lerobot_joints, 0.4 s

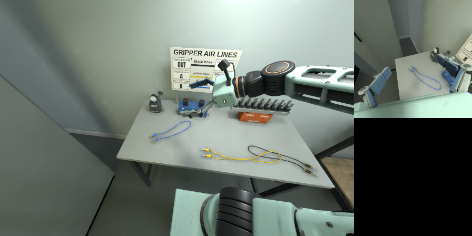R joints 104 40 113 131 26 43 83, 376 162 390, 22 84 -50, 97 -14 19, 138. Torso joints 406. Base. Camera -2 146 691, 67 10 -74, 14 -99 0
{"j1.pos": 103.6, "j2.pos": 40.1, "j3.pos": 113.5, "j4.pos": 131.2, "j5.pos": 26.3, "j6.pos": 43.0, "j7.pos": 83.1, "grip.pos": 100, "t1.pos": 405.6, "forward.pos": 0.0, "left.pos": 0.0, "turn_left.pos": 0.0}

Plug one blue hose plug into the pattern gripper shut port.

{"j1.pos": 103.9, "j2.pos": 39.9, "j3.pos": 113.9, "j4.pos": 130.9, "j5.pos": 26.4, "j6.pos": 43.4, "j7.pos": 83.4, "grip.pos": 100, "t1.pos": 381.6, "forward.pos": -0.1, "left.pos": 0.0, "turn_left.pos": 0.0}
